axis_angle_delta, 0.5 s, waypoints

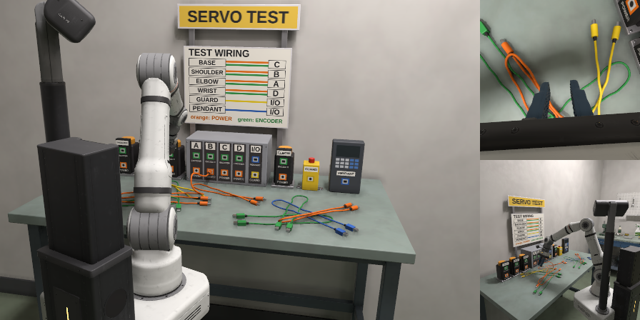R 459 334 118, -3 43 -90, 100 9 0, 28. Base. Camera -670 -654 557, 84 47 -27, 49 -87 2

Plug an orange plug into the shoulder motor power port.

position: -9.5 6.4 -4.2; rotation: 0.01 0.00 1.00 39.6
base: 0.0 0.0 0.0
